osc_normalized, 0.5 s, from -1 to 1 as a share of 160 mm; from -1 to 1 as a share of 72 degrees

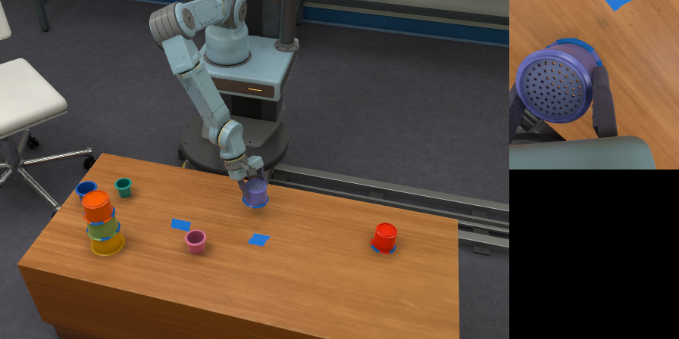R 546 206 485, 24 38 -89, 85 -52 1, 65. Base. Camera 1645 521 1582, -73 -19 -66, -26 97 0

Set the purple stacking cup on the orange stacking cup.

[0.312, -0.590, 0.262, -0.001, 0.001, -0.055, -0.77, 0.000, 0.000, 0.000]
